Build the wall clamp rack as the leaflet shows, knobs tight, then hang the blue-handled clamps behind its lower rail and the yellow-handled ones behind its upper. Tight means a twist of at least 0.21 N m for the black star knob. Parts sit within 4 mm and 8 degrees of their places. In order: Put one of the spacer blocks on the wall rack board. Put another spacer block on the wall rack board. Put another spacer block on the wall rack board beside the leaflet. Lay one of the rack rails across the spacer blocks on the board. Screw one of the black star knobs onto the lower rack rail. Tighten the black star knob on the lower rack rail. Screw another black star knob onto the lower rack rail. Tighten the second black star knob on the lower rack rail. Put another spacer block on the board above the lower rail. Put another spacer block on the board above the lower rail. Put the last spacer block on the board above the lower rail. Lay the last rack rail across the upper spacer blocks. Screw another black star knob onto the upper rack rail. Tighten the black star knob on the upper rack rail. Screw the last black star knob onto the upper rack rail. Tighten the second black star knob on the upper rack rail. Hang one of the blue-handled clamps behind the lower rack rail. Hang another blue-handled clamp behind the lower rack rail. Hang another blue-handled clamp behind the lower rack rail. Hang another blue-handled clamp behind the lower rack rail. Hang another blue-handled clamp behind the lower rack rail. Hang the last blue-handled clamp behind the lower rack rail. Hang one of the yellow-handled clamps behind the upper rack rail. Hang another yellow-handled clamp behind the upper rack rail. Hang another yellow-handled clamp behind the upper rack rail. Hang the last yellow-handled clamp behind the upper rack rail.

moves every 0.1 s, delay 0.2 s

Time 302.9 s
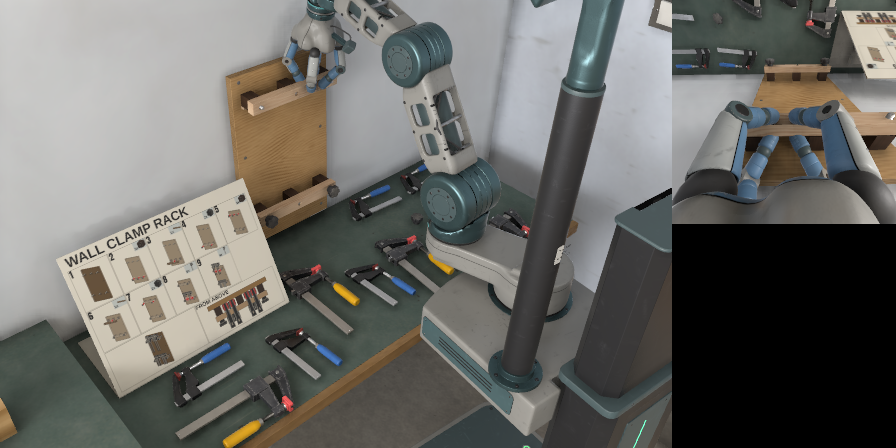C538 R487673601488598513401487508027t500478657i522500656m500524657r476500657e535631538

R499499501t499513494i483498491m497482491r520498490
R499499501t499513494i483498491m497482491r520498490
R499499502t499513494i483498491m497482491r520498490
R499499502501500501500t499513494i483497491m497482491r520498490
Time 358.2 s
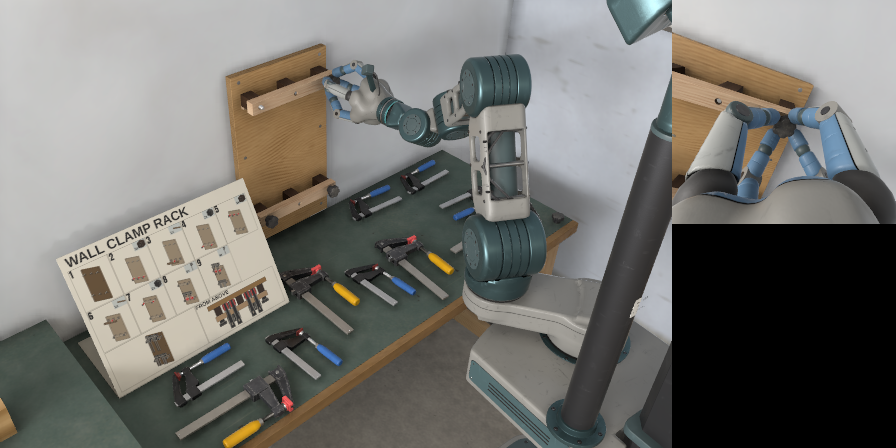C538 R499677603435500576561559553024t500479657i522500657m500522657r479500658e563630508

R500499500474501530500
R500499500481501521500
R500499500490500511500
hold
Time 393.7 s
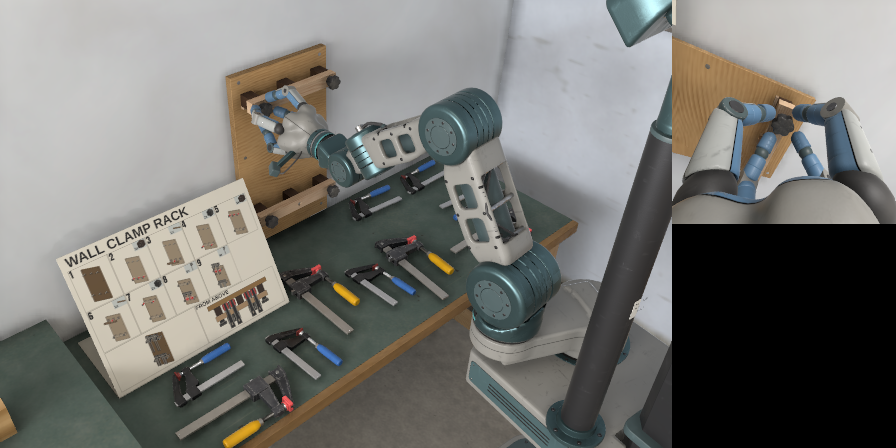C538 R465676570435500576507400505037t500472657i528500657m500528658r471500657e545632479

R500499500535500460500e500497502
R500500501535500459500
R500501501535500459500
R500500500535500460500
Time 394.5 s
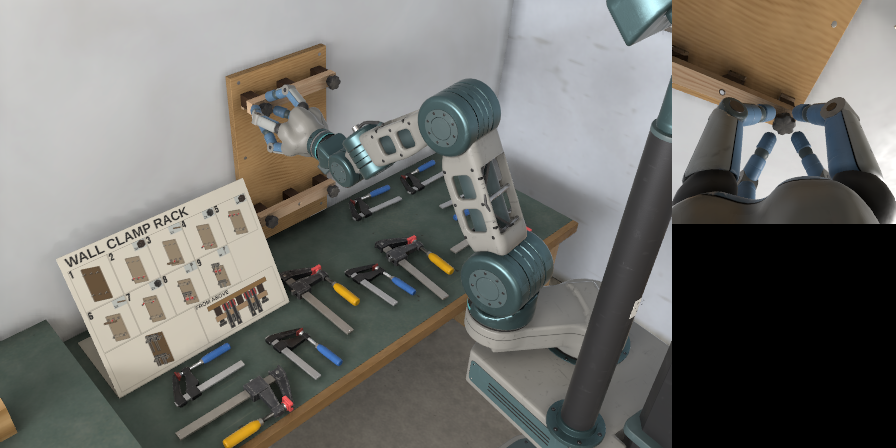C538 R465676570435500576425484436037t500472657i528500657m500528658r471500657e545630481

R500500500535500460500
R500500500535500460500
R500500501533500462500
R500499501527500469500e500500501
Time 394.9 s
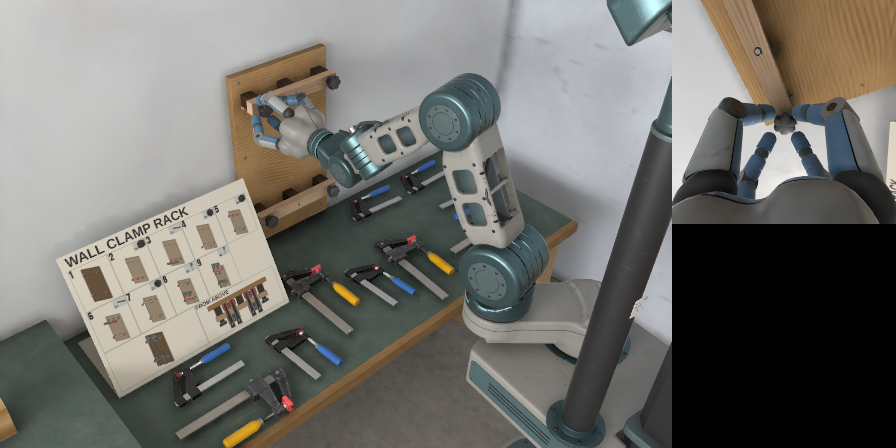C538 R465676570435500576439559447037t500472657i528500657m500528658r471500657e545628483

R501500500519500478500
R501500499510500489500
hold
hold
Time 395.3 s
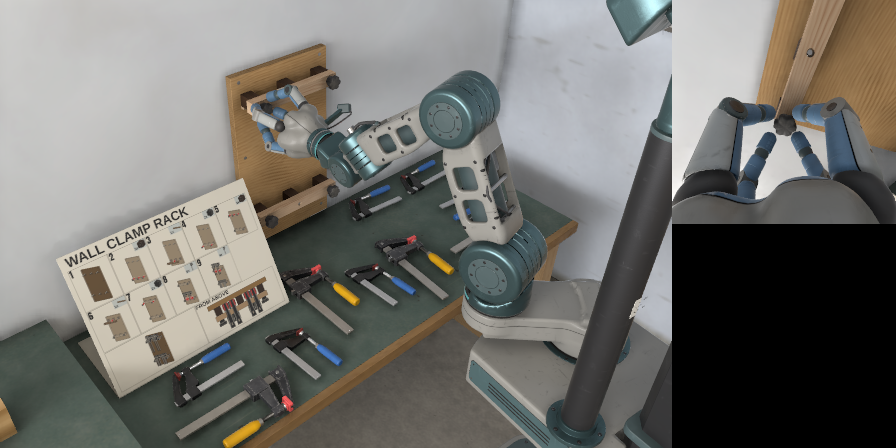C538 R465676570435500576471592475037t500472657i528500657m500528658r471500657e546628484

hold
R500500500500500500500t500504500i496500500m500494499r504500500
Rm500494499
Rt500504500m500495500r504500500
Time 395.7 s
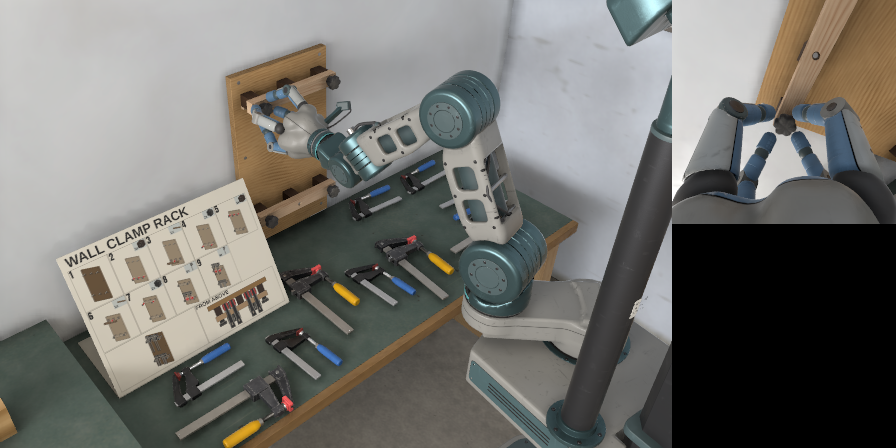C538 R465676571435500576471593476036t500472657i528500657m500527658r472500657e545628484

Rt500504500i496500500m500501500r504500500
R500499500t500504500i496500500m500501500r504500500
Rt500504500i499500500r504500500
Rt500501500i499500500m500497499r501500500
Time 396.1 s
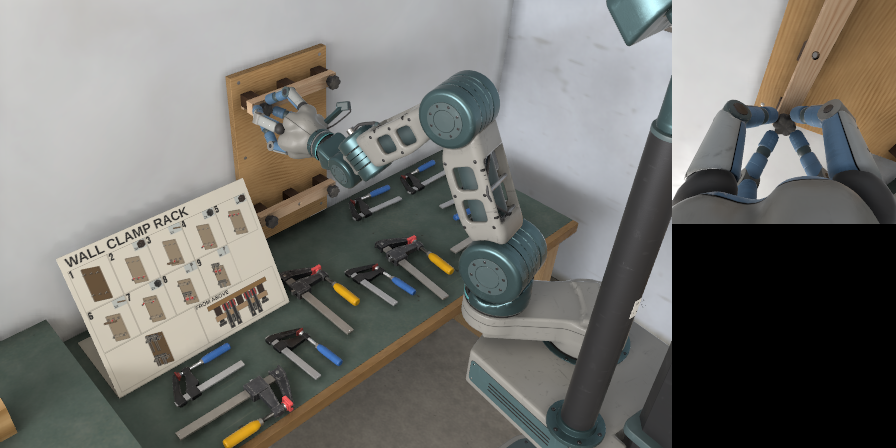C538 R465676571435500576471593476029t500478657i524500658m500526658r477500657e545628484

Rt500504498i491500496m500490496r507500497
Rt500508496i484500493m500483493r513500494
Ri486500494m500486494r512500494
R499500500
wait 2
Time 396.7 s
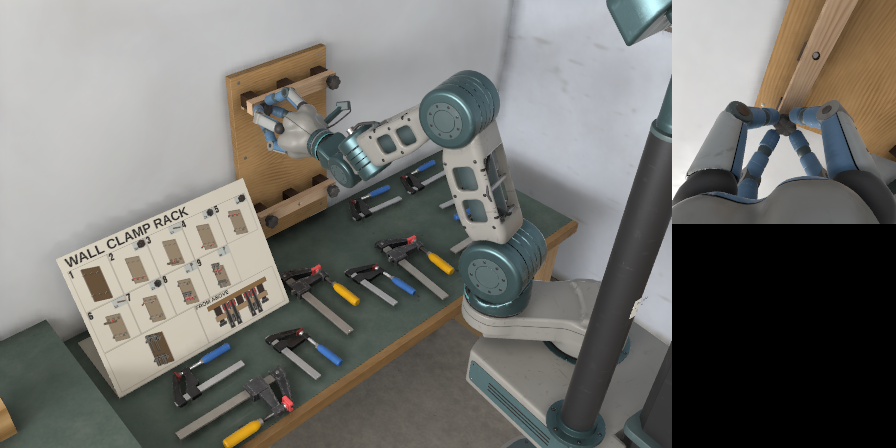C538 R465676571435500576472593476026t500479657i523500657m500524657r478500657e545628484

R499500501
hold
R500500500i487500494m500486494
R500500500499500502500t500508496i485500493m500484493r513500494
R499500501493500508500t500507497i487500494m500486494r511500495
R499500501486500516500m500487495r510500495
R499500501478500525500m501487494r511500495
R499500500473500532500t500508496i485500493m501485493r513500494
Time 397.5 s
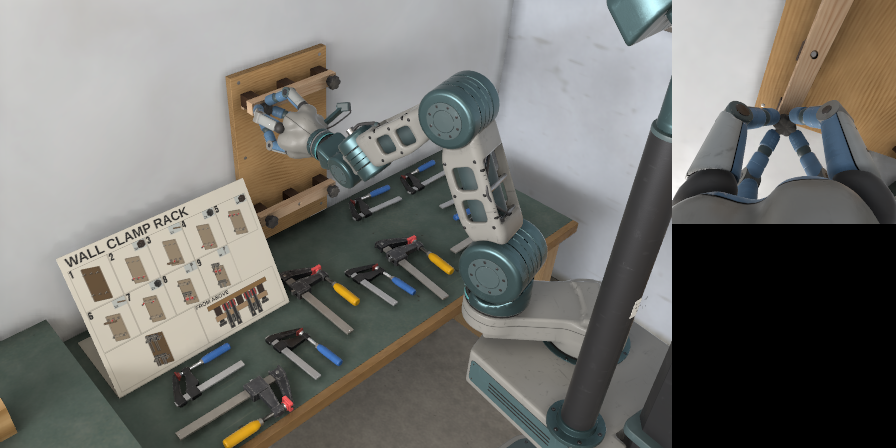C538 R465676571435500576461586467026t500479657i523500657m500524657r478500657e545629484

R499500500470500535500t500509496i483500492m501483492r515500493
R499500500469500535500t500510495i482500491m501482491r516500492
R499500500469499535500m501482492
R499500500469500535500m501482492
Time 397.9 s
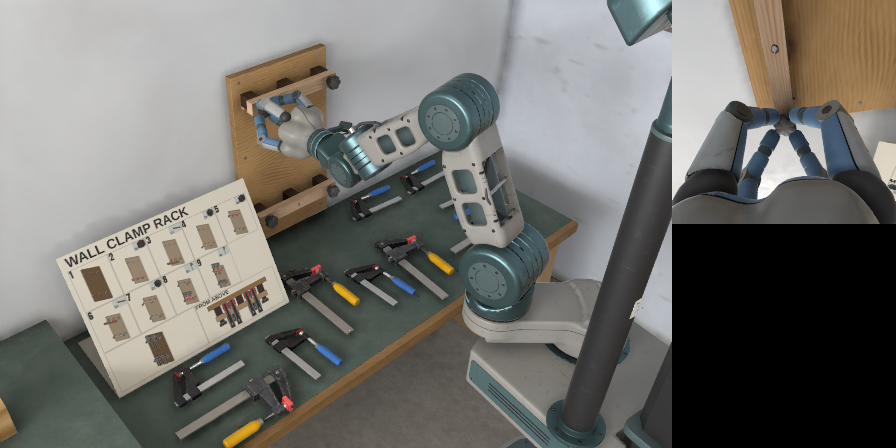C538 R465676571435500576432545442025t500479657i523500657m500523657r478500656e545629482

R499500499469500535500
R499499499470500535500
R498499500470500536500
R498499500469500536500
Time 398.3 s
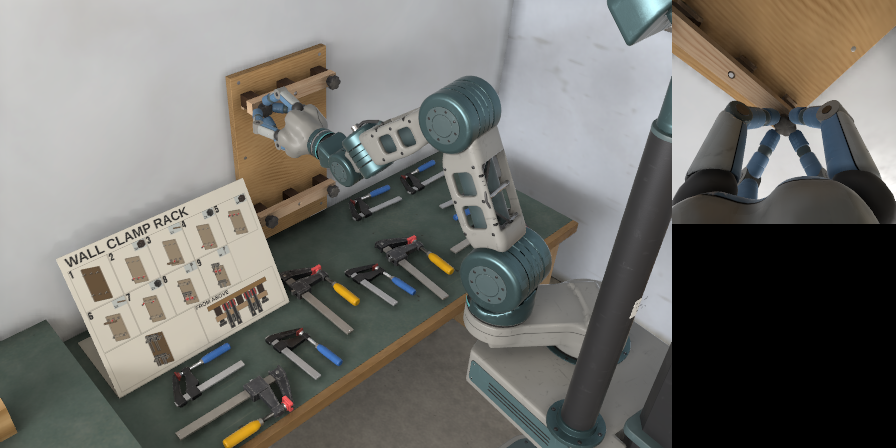C538 R465677571435500576426479437025t500479656i523500657m500523657r479500656e545630481

R499499499469500535500
R499499499470500535500
R498498500470500535500
R499498500470500535500
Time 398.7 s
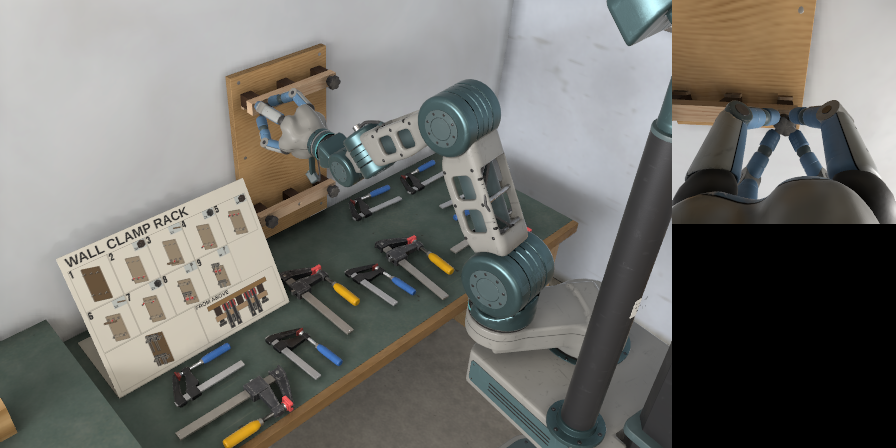C538 R465677571435500576453421460025t500479656i523500657m500523657r479500656e545631480

R499498499470500536500
R499498499470500536500m501483492
R499498500470499535500
R499498500470499535500
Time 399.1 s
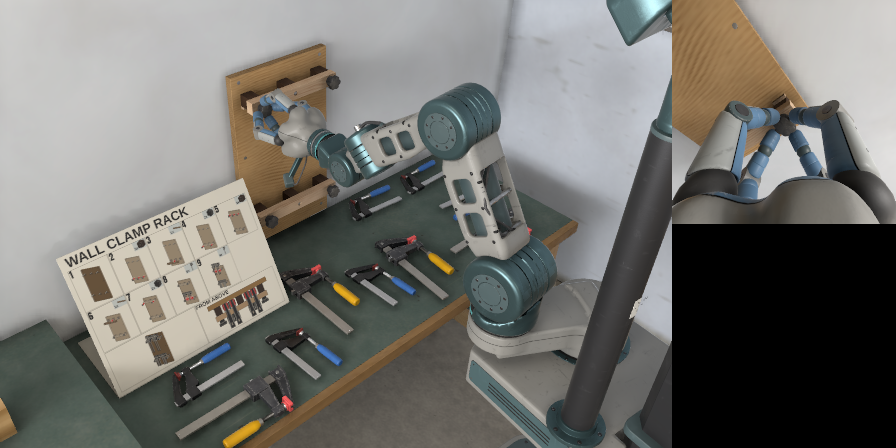C538 R465677571435500576508401507025t500479656i522500657m500523657r478500656e545632479

R499498500469500535500
R499497500469500535500
R500498500470500535500
R500498500470500535500
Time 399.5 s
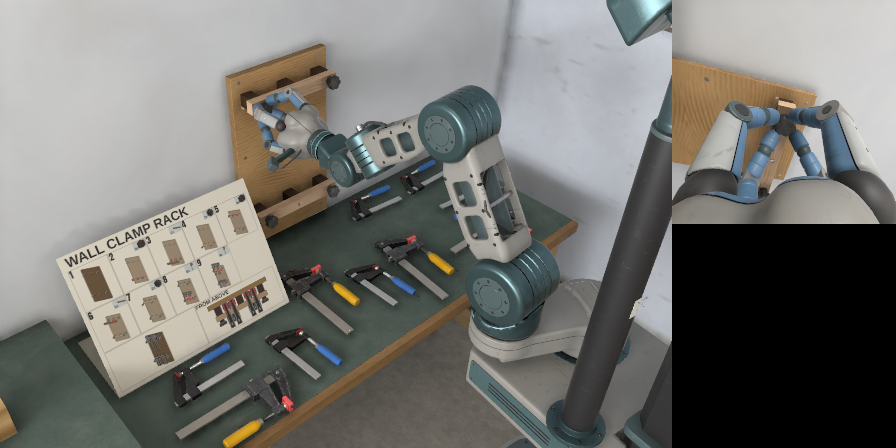C538 R465677571435501576549424543025t500479656i522500657m500523657r478500656e545632479

R500498500470500535500
R500498500470500535500
R500498501470501535500
R500498501470501535500
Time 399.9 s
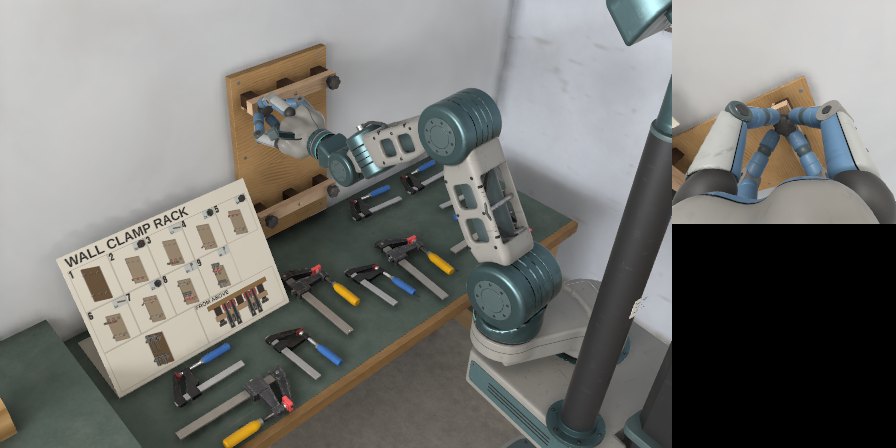C538 R464677571435500576575483564025t500479656i522500657m500523657r478500657e545633478

R500498500470500535500
R500499500471500534500
R500499501477500527500
R500499501484500519500
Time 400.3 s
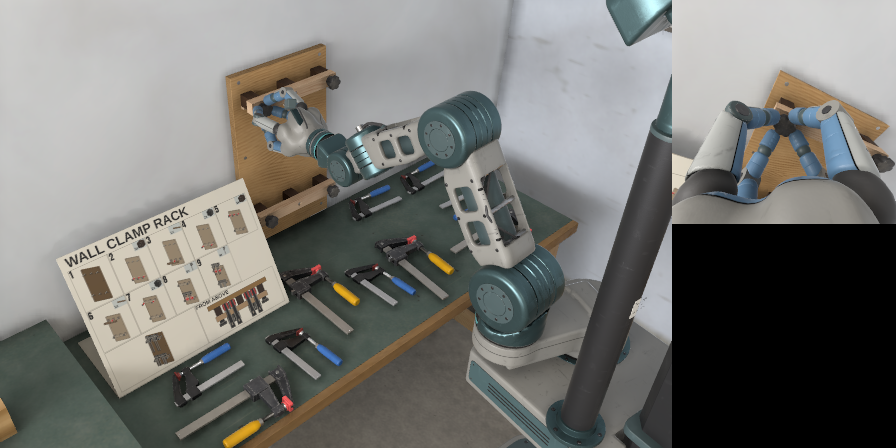C538 R464676571435500576567549557025t500479656i522500657m500523657r478500657e545633477

R500499501492500510500
hold
R500499500500500500500
hold
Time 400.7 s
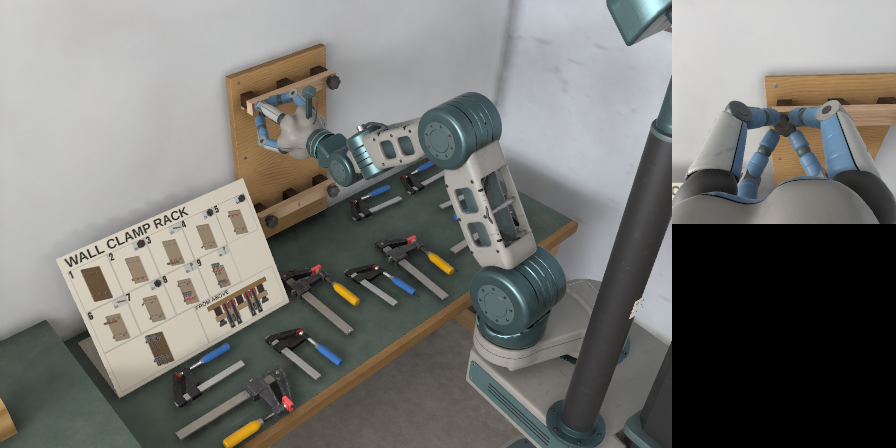C538 R464676571435500576552573544025t500479656i522500657m500523657r478500656e545634477

Rt500506498i488500495m501488495r512500495
R501498501t500502500i496500499m500496499r503500499
R501497501502500498500t500499500i501500500m500501500r499500500
R501497501508500491500t500497500i503500500m500503500r497500500
R501498501516500482500t500496499i504500499m500503499r497500499
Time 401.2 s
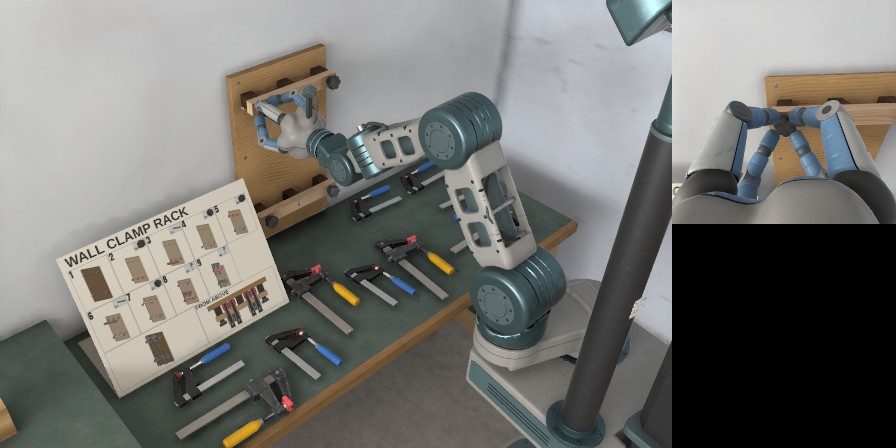C538 R464676571435500576553572545027t500479657i522500657m500525658r476500657e545633477

R501500501525500472500i503500500r499500499
R501501501532500464500t500498500i502500500
R500501501534500460500
R500500500535500460500
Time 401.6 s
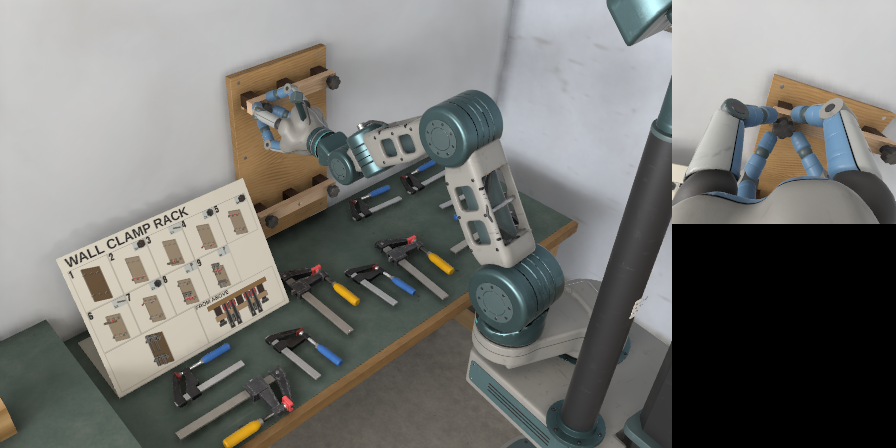C538 R465676571435500576573529562034t500475656i526500656m500528657r473500657e545633478

R501500500535500460500r502500499
R500500500535500460500
R500500500535500460500r501500500
R500500500535500460500
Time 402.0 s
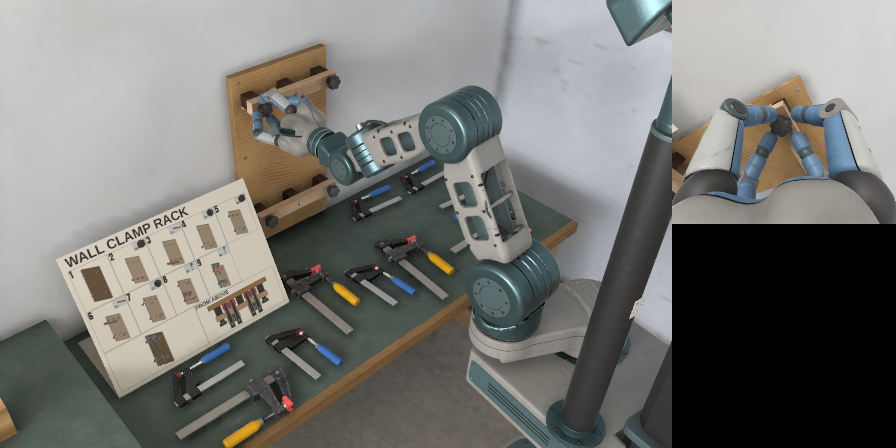C538 R465676571435500576563443553035t500474656i526500657m500528657r473500657e545631479

R501500501535500459500e501499501
R501500501535500459500
R500499500535500460500t500501499
R501500500535500460500t500502499
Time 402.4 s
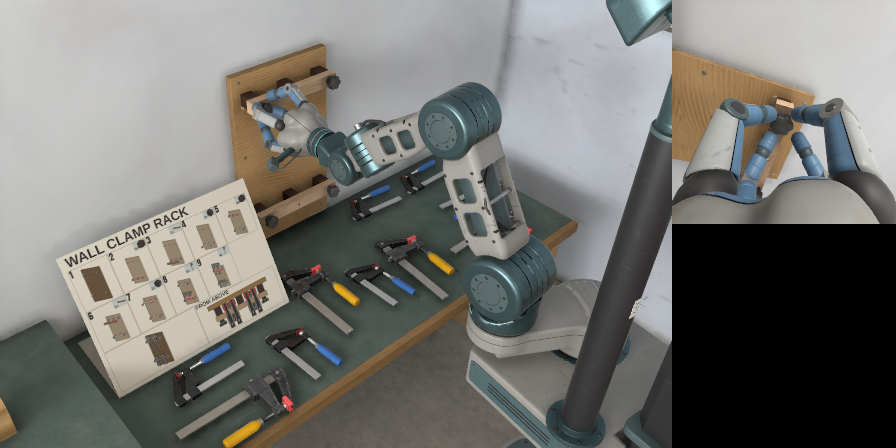C538 R464676571435500576521404517035t500474657i526500657m500528657r474500657e545631480

R501499501535500460500
R500499500535500460500
R500499500535500460500t500502500
R501499500535500460500
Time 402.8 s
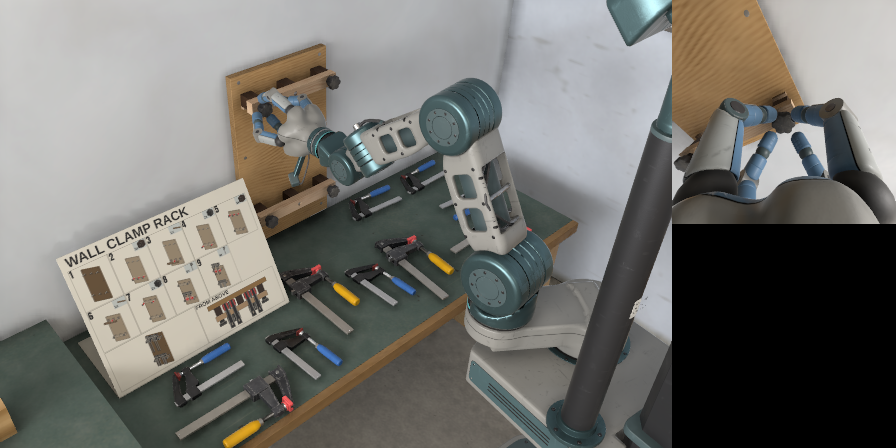C538 R465676571435500576462413468035t500474656i526500657m500528657r474500657e545630481

R500500500535500460500
R500500500535500460500
R500500500535500460500
R500500500535500460500
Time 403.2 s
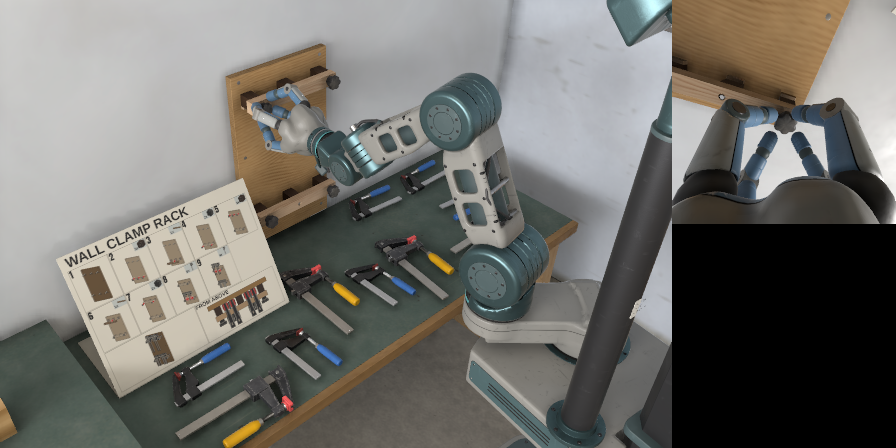C538 R465676571435500576427474437033t500476656i527500657m500528657r474500657e546629483

R500500501535500460500t500499500e500499502
R500500501535500460500t500499500i498500499
R500500499535500460500t500498500i499500500
R500500500533500462500
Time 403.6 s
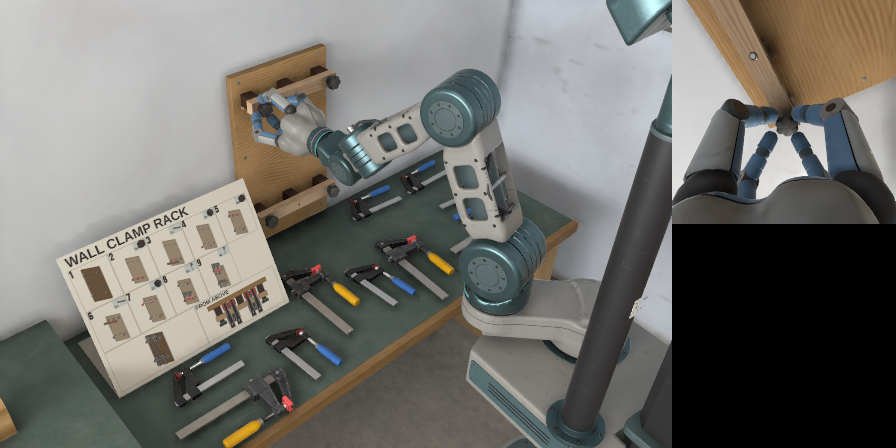C538 R465676571435500576435551444034t500475656i527500657m500528657r474500657e546628485

R500500500527500469500
R500500500519500478500t500499500i501500500r499500500
R500500500510500489500t500498501m500500501
Ri502500501r498500501
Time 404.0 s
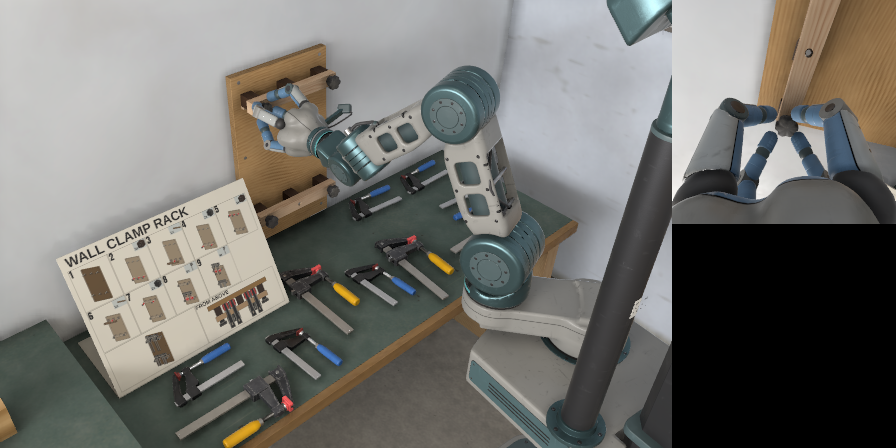C538 R465676571435500576471592475035t500474656i527500657m500528657r473500657e546628487

hold
hold
Rt500504500i495500500m500494500r504500500
Rr505500500
Rt500505500i494500500m500494500r505500500
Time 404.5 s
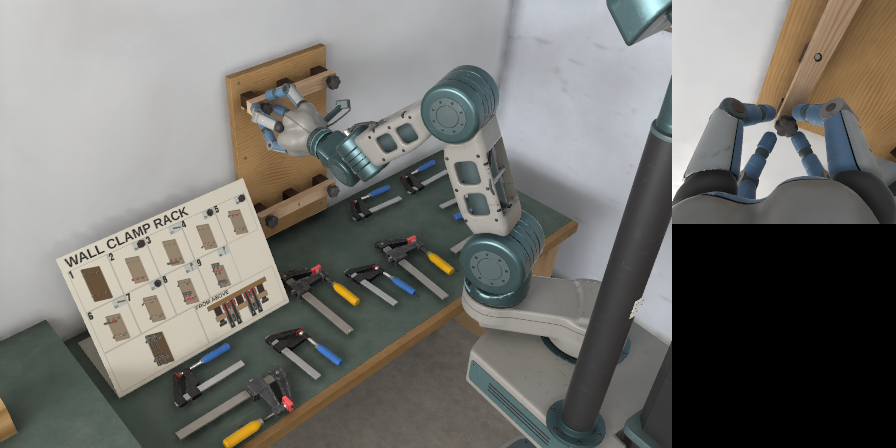C538 R465676571435500576471593476036t500473657i528500658m500527658r472500658e546628487

Rt500505500i495500500m500500499r505500500
Rt500504500i500500499r505500500
Rt500505500i500500499r505500500
Rt500505500r501500500
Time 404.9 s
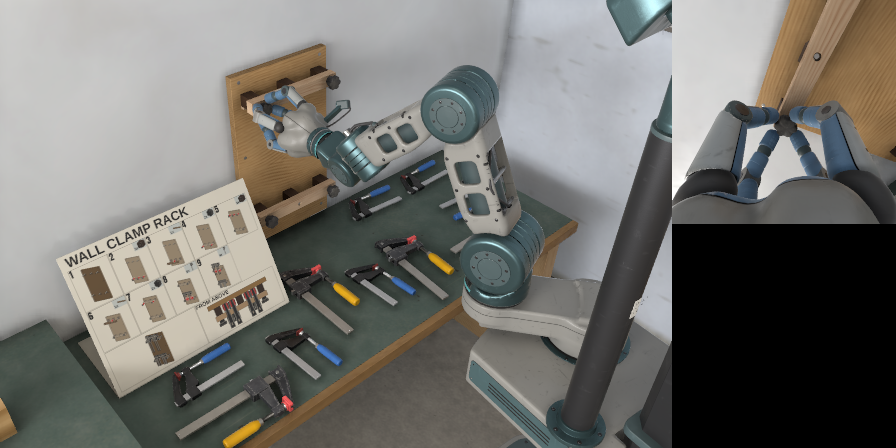C538 R465676571435500576471593476028t500480657i524500658m500527658r478500658e546628487

Rt500505500r499500500
Rt500502498i493500497m500493497r507500497
Rt500506496i486500494m500485494r515500493
Rt500506496i486500494m500484494r516500493
R500500501m500486494r514500493
hold
R500500501
hold
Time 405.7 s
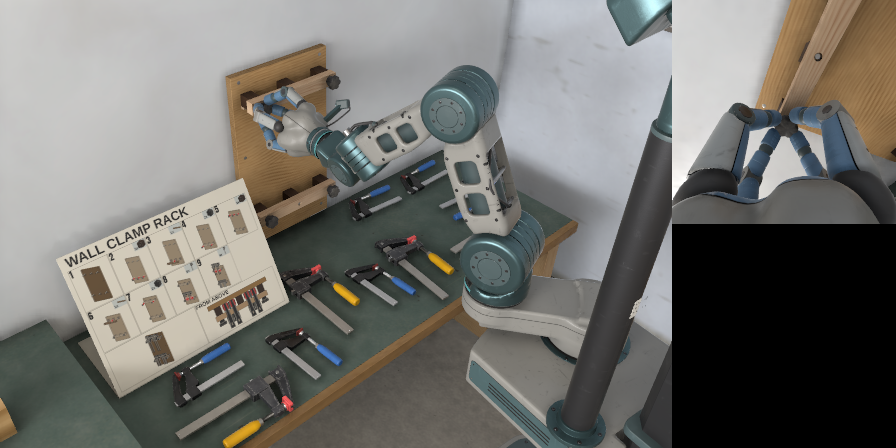C538 R465676571435500576471593475024t500482657i523500657m500525657r480500657e546628487

hold
R500500501499500501500
R500500501493500508500
R500500501486500516500
R499500501478500525500t500507496m500486494r514500493
R499500501473500531500t500508496i485500493m500484493r516500492
R499500500470500534500t500509495i483501492m500483492r518501491
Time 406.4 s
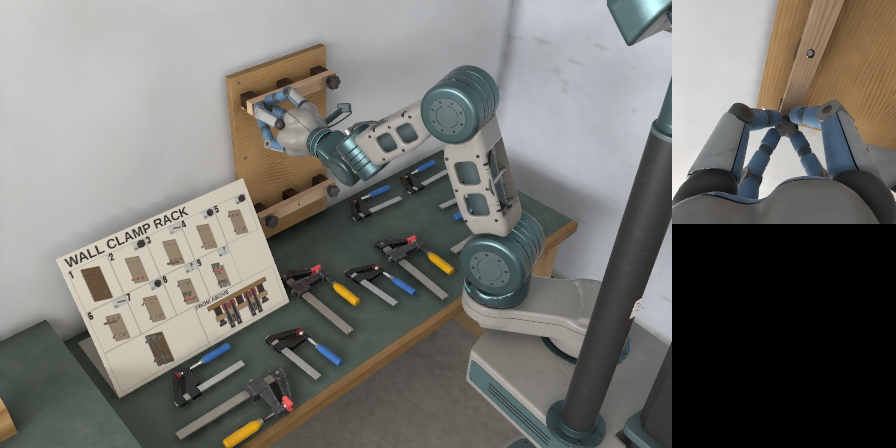C538 R465676571435500576452578459024t500482657i523500657m500525657r481500657e546628486

R499499500469500535500t500510495i482501491m500482491
R499499499470500535500
R498499499470500535500m500482492
R498498499470500535500
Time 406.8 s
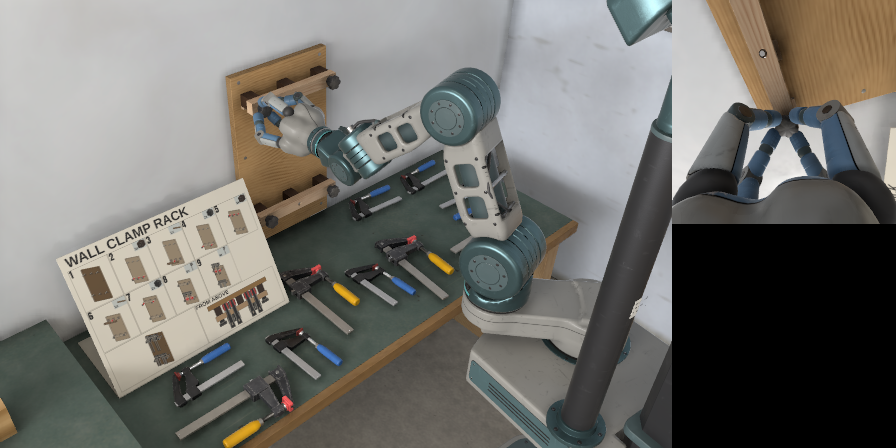C538 R465676572435501576427529438023t500483656i523500657m500525657r481500657e546628485

R498498499470500536500
R498497499470500536500
R498496499470499536500
R498496499470499535500
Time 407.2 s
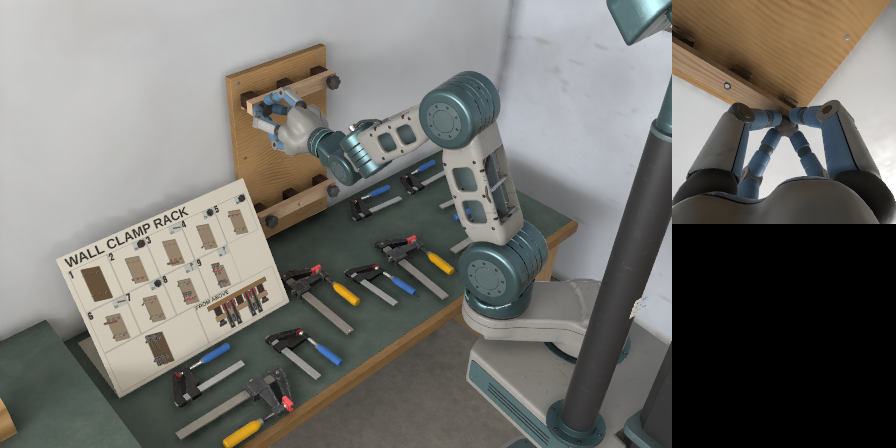C538 R465677572436500576429462441023t500482656i523500657m500525657r481500657e545629483

R498495498470500535500
R498495498470500536500
R498494499471500536500
R498494499471500536500
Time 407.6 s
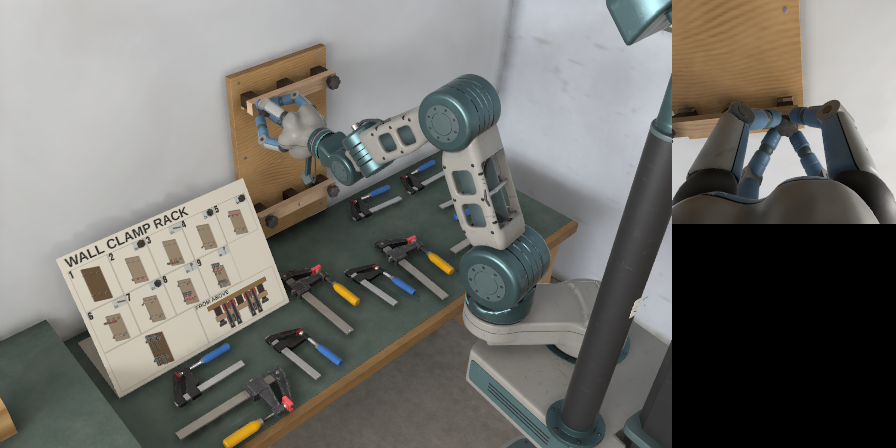C538 R465677572435501576463412470023t500482656i523500657m500524657r481500657e545630482

R499494499470500536500
R499493499470500536500
R500493500471500536500
R500493500471500536500
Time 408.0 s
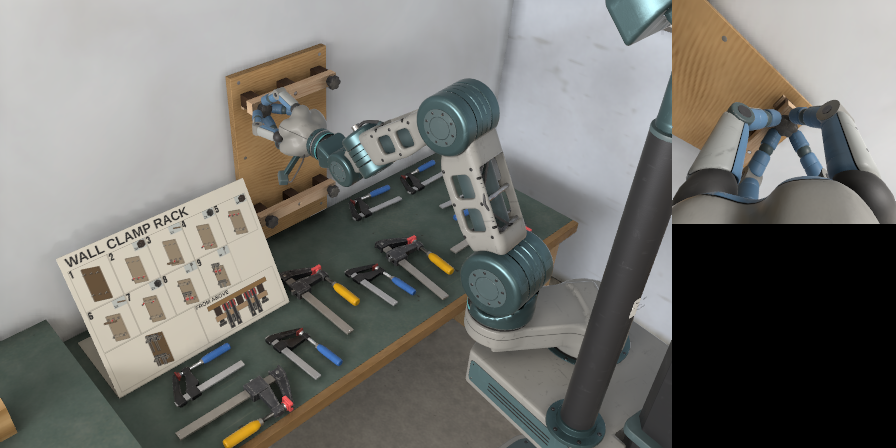C538 R464677571435501576514402514023t500482656i523500657m500524657r481500657e545630481

R500493500471500536500
R501494501471500536500i484500493m500484493r519500490
R501494501471500535500i483500492m500483492
R502494501470500535500
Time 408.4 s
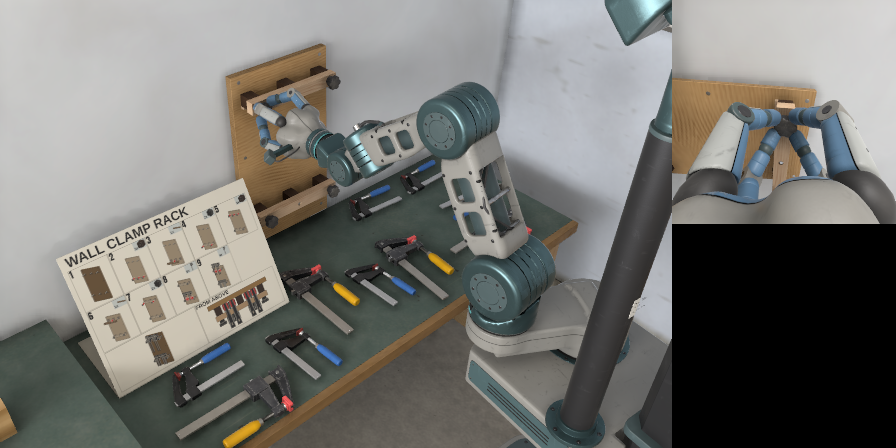C538 R464677571435501576562443554023t500481656i522500656m500524657r480500658e545631480

R502495501470501536500
R502495501470501536500
R502496502471501535500
R503496502471500535500
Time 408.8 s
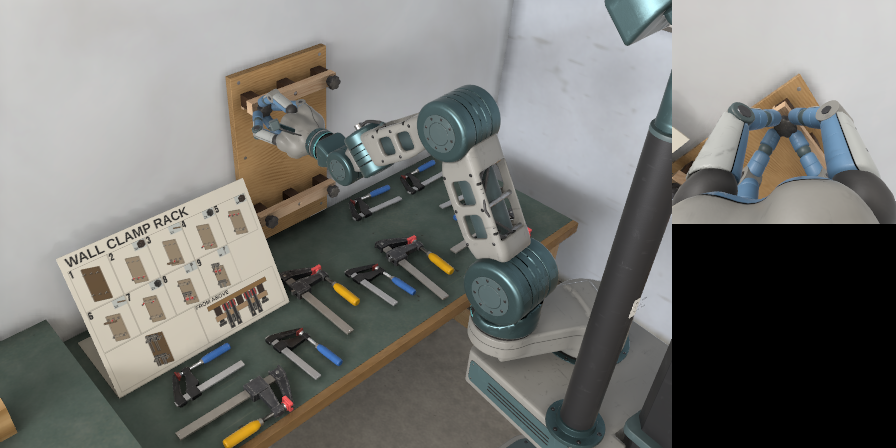C538 R464677571435501576576500565023t500482656i521500656m500524657r479500658e545632479

R503497502472500533500
R503497502477501527500
R503498502483501519500
R503498502492501510500
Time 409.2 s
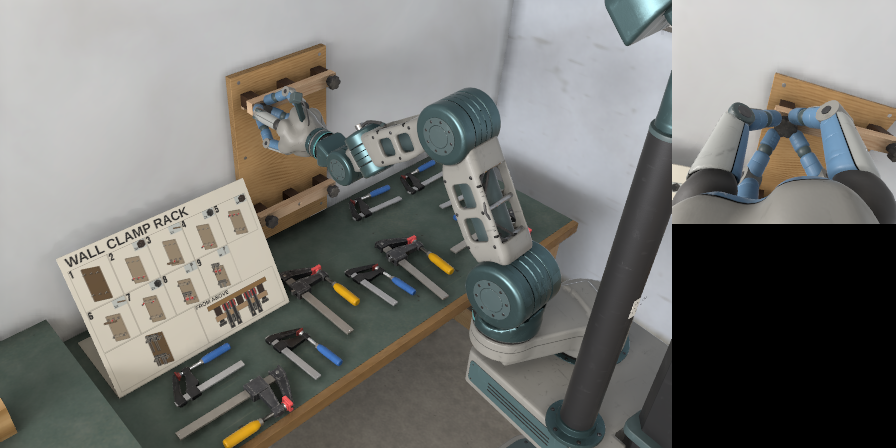C538 R464676571435500576558565550023t500482656i521500656m500525657r479500658e545633478

hold
hold
R503499502500500500500t500509496i484501493m500482492r519501491
Rt500504498i492500497m500491497r509500496
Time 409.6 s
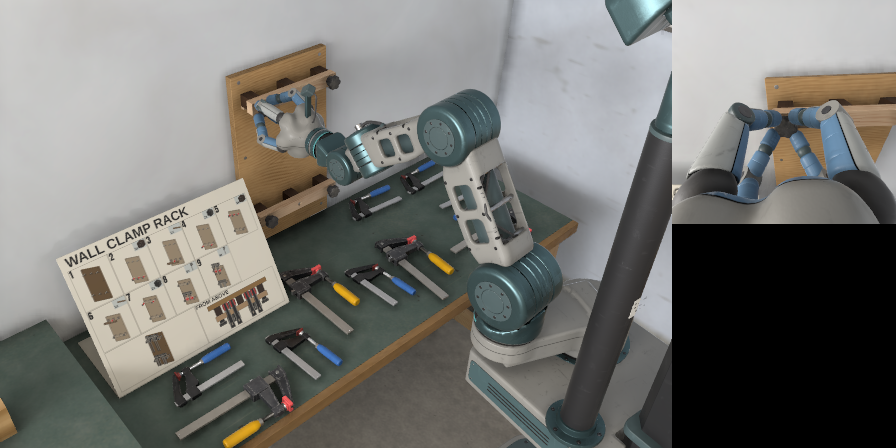C538 R464676571435500576552573544023t500483656i522500656m500525657r479500658e545633478

R504499503502500498500t500499500i501500500m500501500r499500500
R504500503508501491500t500498500i502500500m500502500r498500500
R504500503516501482500t500496500i505500500m500504500r496500500
R502502502525501471500t500492500m500505499r496500499
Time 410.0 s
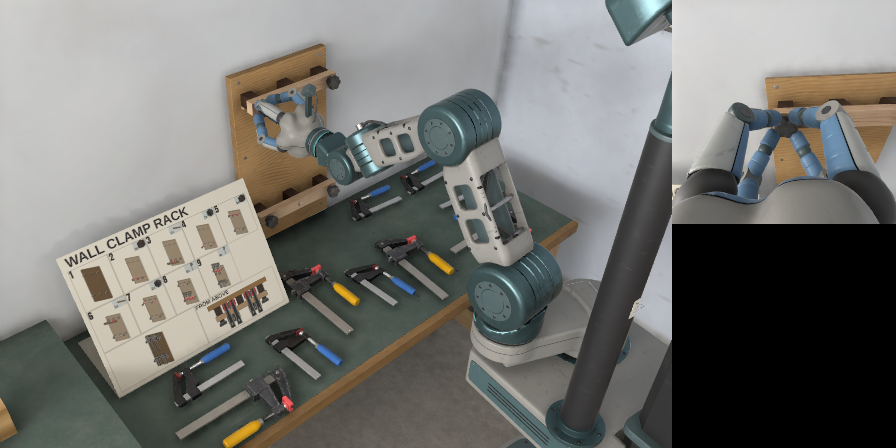C538 R464676571435500576553572546026t500481656i522500657m500527658r477500658e545633478

R502504503531501463500t500492501i504500500m500505499r497500498
R502506502534500459500m500501500
R503505502535500458500i502500501m500497500r501500498
R502504501535500458500r503500498
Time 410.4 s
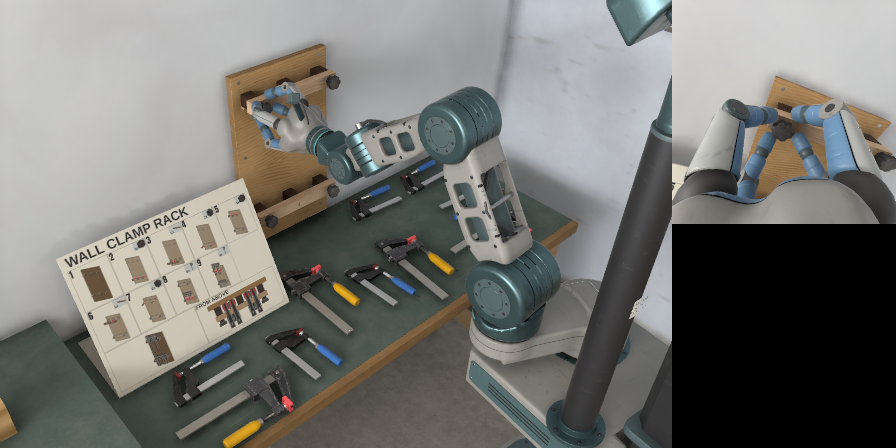C538 R464675571435499576574522563039t500474657i527500657m500532657r469500658e545632479

R500504499535500458500t500499500r502500500
R500503500535500459500
R500501500535500460500
R500501500535500460500
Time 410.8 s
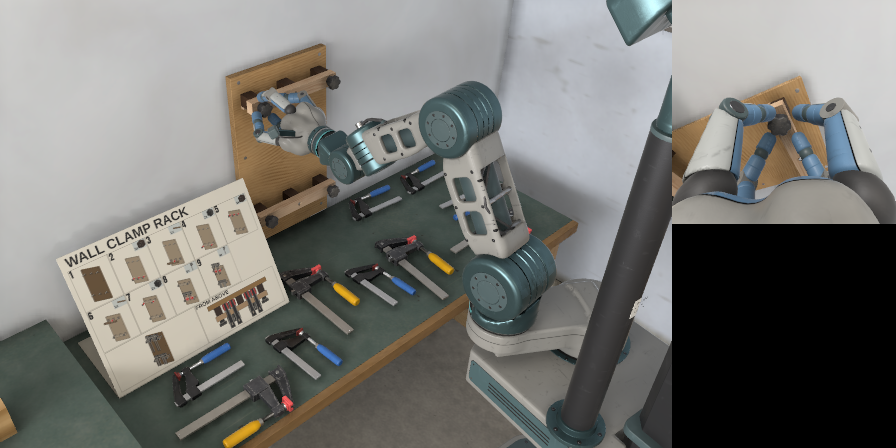C538 R465676572435499576559437550038t500471657i528500658m500528657r471500657e545630481

R500501500534500460500
R500501500534500460500
R500500500535500460500
R500500500535500460500e500500500
